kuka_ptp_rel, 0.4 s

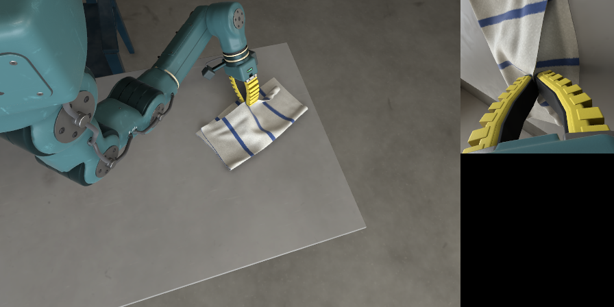R joints -47 0 45 43 -30 -101 21, 379 163 47, 21 -49 -84, -33 78 -54, 0. Torso joints 261. Camera 121 -228 817, 19 31 -93, 95 -30 10

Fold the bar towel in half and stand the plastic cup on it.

PTP_REL {A1 -5.44, A2 11.18, A3 -10.45, A4 -11.99, A5 -7.29, A6 1.18, A7 9.60}
